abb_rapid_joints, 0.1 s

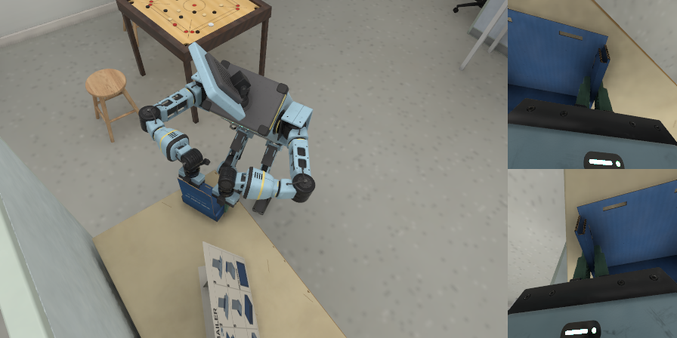R joints 133 18 -89 95 88 -91 80, 539 -36 872, 17 -1 -98, 4 100 0, 9. L joints 127 35 -82 103 -95 95 -115, 548 144 875, 18 0 -98, 4 100 0, 10. Torso joints 279. Base. Camera 1119 544 2251, -50 -23 -83, -48 88 4
T_ROB_R: MoveAbsJ [132.8,18.1,-89.4,95.2,87.9,-90.7,79.5], vmax, fine, tool0;
T_ROB_R: g_MoveTo 8.8;
T_ROB_L: MoveAbsJ [127.3,34.6,-81.8,103.0,-95.3,94.8,-114.7], vmax, fine, tool0;
T_ROB_L: g_MoveTo 9.6;
Set_torso [279.5];
Set_base [0.0,0.0,0.0];

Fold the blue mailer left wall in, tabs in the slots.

T_ROB_R: MoveAbsJ [132.7,18.0,-89.5,95.1,87.8,-90.6,79.5], vmax, fine, tool0;
T_ROB_R: g_MoveTo 0.0;
T_ROB_L: MoveAbsJ [126.8,34.4,-82.2,102.7,-95.4,94.5,-114.7], vmax, fine, tool0;
T_ROB_L: g_MoveTo 7.8;
Set_base [0.0,-0.2,0.0];
